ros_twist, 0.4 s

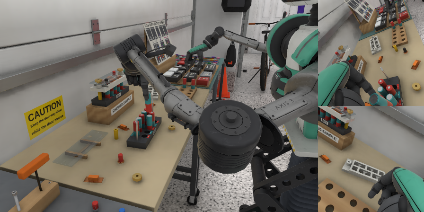R 438 -466 995, 7 24 -97, 99 7 9, 17, tips 15 24 124, 15 70 125, 6 43 74, -10 40 66, -21 39 60. L 515 59 1032, -7 -23 -97, -35 92 -19, 8, tips 15 -29 124, 16 -59 126, 7 -45 62, -10 -42 56, -22 -41 51. Base. Camera 278 766 1298, 24 -89 -38, -96 -27 0

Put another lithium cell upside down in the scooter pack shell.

right_twist: {linear: {x: -0.017, y: -0.141, z: -0.063}, angular: {x: -0.50, y: 0.16, z: -0.16}}
right_gripper: {position: 0.017}
right_thumb: {thumb_x: 0.000, thumb_y: 0.000, thumb_z: 0.000}
right_index: {index_x: 0.000, index_y: 0.000, index_z: 0.000}
right_middle: {middle_x: 0.000, middle_y: 0.000, middle_z: 0.000}
right_ring: {ring_x: 0.000, ring_y: 0.000, ring_z: 0.000}
right_little: {little_x: 0.000, little_y: 0.000, little_z: 0.000}
left_twist: {linear: {x: 0.010, y: 0.015, z: -0.094}, angular: {x: 0.47, y: -0.17, z: -0.18}}
left_gripper: {position: 0.000}
left_thumb: {thumb_x: 0.000, thumb_y: 0.000, thumb_z: 0.000}
left_index: {index_x: 0.000, index_y: 0.000, index_z: 0.000}
left_middle: {middle_x: 0.000, middle_y: 0.000, middle_z: 0.000}
left_ring: {ring_x: 0.000, ring_y: 0.000, ring_z: 0.000}
left_little: {little_x: 0.000, little_y: 0.000, little_z: 0.000}
cmd_vel: {linear: {x: 0.000, y: 0.000}, angular: {z: 0.000}}
